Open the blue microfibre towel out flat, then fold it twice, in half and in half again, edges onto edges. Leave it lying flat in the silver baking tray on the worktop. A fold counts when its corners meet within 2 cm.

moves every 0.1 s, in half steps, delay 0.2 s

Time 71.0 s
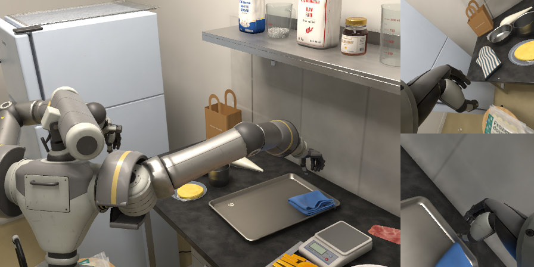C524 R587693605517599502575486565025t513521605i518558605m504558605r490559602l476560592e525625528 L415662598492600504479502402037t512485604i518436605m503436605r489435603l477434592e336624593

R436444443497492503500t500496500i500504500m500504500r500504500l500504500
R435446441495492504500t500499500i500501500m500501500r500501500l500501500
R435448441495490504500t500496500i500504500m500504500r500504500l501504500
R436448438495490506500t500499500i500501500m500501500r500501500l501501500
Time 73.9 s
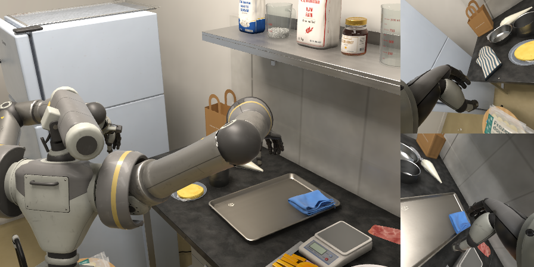C524 R542656559508600497556498583070t512498605i518581606m504580606r490581602l477581589e515597464 L415662598492600504479503402037t512485604i518436605m503436605r489435603l477434592e336624593

done
